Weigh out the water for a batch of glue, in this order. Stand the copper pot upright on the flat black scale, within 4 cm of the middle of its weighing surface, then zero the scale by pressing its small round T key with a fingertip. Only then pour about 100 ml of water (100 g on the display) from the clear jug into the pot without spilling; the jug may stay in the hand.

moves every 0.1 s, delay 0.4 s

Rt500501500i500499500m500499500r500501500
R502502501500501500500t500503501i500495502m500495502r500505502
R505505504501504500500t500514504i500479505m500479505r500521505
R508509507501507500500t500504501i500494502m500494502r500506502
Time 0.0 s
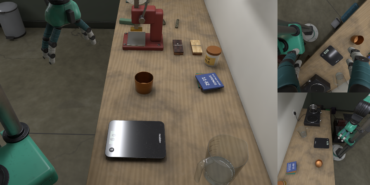C544 R447610413500600500573500568126t518426647i518574647m482574647r482426647e399561357

R511513510502509500500t500513503i500480504m500480504r500520504
R515517513502512500500t500496498i500509497m500509497r500491497
R519520515503515500500t500505500i500493500m500493500r500507500
R520521516503516500500t500494497i500511496m500511496r500489496
R520522517503516500500t500495498i500508497m500508497r500492497
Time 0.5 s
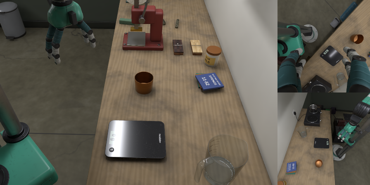C544 R449612415500600501577499564109t518435649i518561650m482561650r482439650e400561358

R521522517503516499500
R521522517504516499500i500505498m500505498r500495498
R521522517504516500500
R520522516503516500500
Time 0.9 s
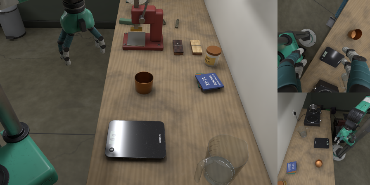C544 R456620420500600504588498548106t518437649i518559650m482559650r482441650e405563362

R520522516503516499500
R520522516504516499500
R521522517504516500500
R521522517503517500500
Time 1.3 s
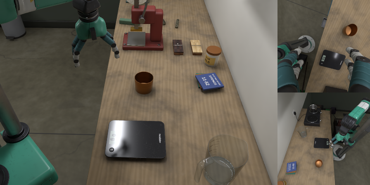C544 R465629428502600509596496526122t518431647i518569647m482569647r482431647e412567368

R521522517503517500500
R519521516503516499500
R520522516504516499500
R521522518504516499500
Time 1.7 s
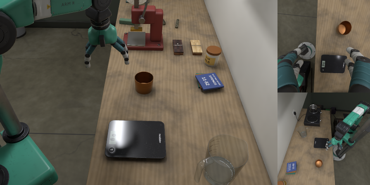C544 R473638435504599513600495504122t518431647i518569647m482569647r482431647e418571373

R521522517503516500500
R521521517503516500500
R520522517503516500500
R520522517504516499500
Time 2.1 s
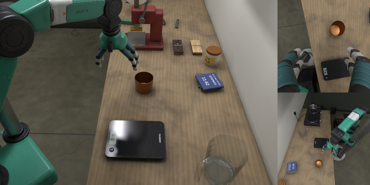C544 R481647442508599515598495480122t518431647i518569647m482569647r482431647e424576379

R520522517504516499500
R520522517503516499500
R518521516503515500500
R516518514503513500500
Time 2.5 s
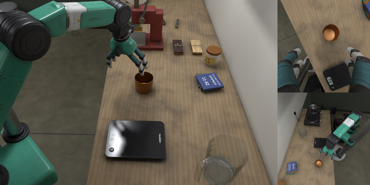C544 R490656449511598517590497457122t518431647i518569647m482569647r482431647e430583385

R513513510502510499500
R509510508501508499500
R505507506501505500500
hold
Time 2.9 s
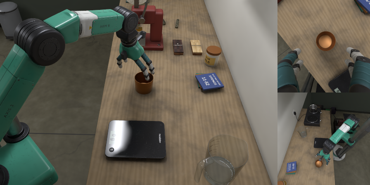C544 R498665456516597518579499438122t518431647i518569647m482569647r482431647e436592391

hold
hold
hold
R501503500t500506500i500495500m500495500r500505500
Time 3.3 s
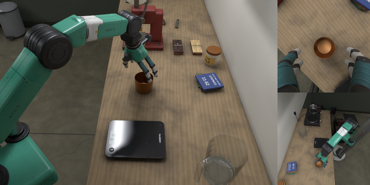C544 R502669460518597518571500429122t518431647i518569647m482569647r482431647e439597395

R502506501
R502511501i500495500m500495500r500505500
R502514502t500502500i500496500m500496500r500504500
R503518503
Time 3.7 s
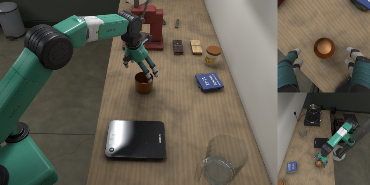C544 R503670460518597518570500429122t518431647i518569647m482569647r482431647e439597395

R504521504t500502500
R504522504t500501501i500496501m500496501r500504501
R504521503t500507501i500486501m500486501r500514501
R503519502t500501500i500496501m500496501r500504501
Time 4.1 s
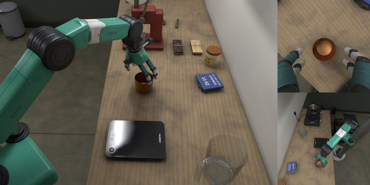C544 R503674460518597518571500429109t518437647i518562647m482562647r482438647e440599395

R503515502t500507500i500491501m500491501r500509501
R502512502t500497499i500508499m500508499r500492499
R502509502
hold
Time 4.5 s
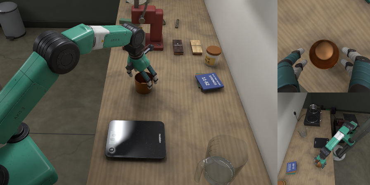C544 R505683462518597518571500429096t518442648i518554648m482554648r482446648e442604398

hold
hold
Rt500516500i500489500m500489500r500511500
Rt500515500
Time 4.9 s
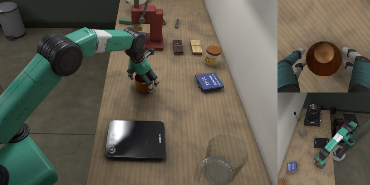C544 R506688462518597518571500429102t518440647i518559647m482559647r482441647e443607399

Rt500511500i500489500m500489500r500511500
Ri500489500m500489500r500511500
Ri500496500m500496500r500504500
Rt500503500i500496500m500496500r500504500
Rt500502500i500499500m500499500r500501500
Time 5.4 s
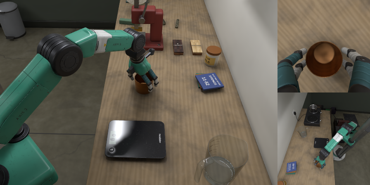C544 R506688462518597518571500429085t518451647i518553647m482553647r482447647e444607399

Ri500489499m500489499r500511499
Rt500511498i500476496m500476496r500524496
Rt500521497i500465492m500464492r500535492
R500500500t500522496r500536491
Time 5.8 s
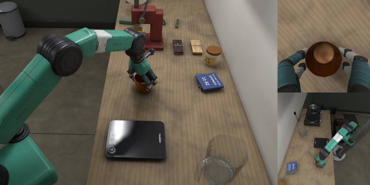C544 R506688462518597518571500429074t518455647i518545647m482545647r482455647e444607399

Rt500517498i500471494m500471494r500532493
Rt500513499i500476496m500476496r500527495
Rt500510499i500480497m500480497r500522497
Rt499508500i500483498m500484498r500519498
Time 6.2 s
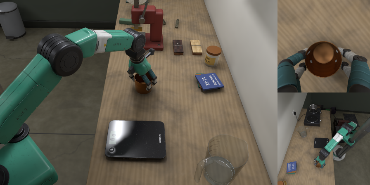C544 R506688462518597518571500429069t519456646i518541646m482541646r482458646e444607399

Rt499507500i500485498m500485498r500518498
Rt499506500m500486498r500517498
Rt500508500m500485498r500519498
Rt500510500i500483498m500483498r500521498
Rt500511499i500481497m500482497r500522497
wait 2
Rt500510499
Ri500482498m500483498r500521498
hold
Rt499509500i500483498m500484498r500520498
Rt499508500
Rr500519498
R500496499t500509499m500483498r500520497
R500491498t500510499i500481497m500482498r500522497
R500485497t500511499m500481497
R500482495t500510499
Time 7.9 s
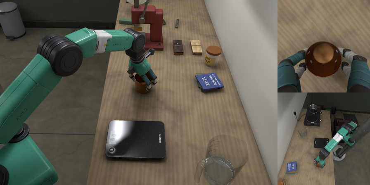C544 R506688462518597518571500429070t518455647i518541647m482541646r482457647e444607399

R499479490500501500500m500482498r500521497
R498479484500502500500t500509500i500482498m500483498r500520497
R498480479500503500500i500483498
R498483474500504500500t499508500r500519498
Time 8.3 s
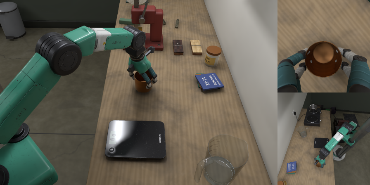C544 R506684462518597518571500429069t519456647i518541647m482541646r482457647e443605398

R498488472500505500500
R497492472500505500500t500509499i500482497r500521497
R497496473500504500500t500510499i500481497m500481498
R498498473499504500500m500481497
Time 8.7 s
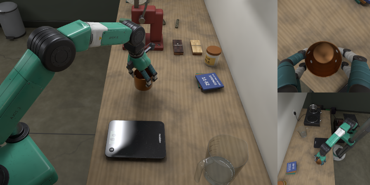C544 R505676455519597518568500427069t519456647i518541647m482541646r482457647e441598393

R497499472499504500500
R497498473500504500500i500482497m500482497
R497498472500504500500t500509499r500520497
R497499471500504501500i500483498m500483498
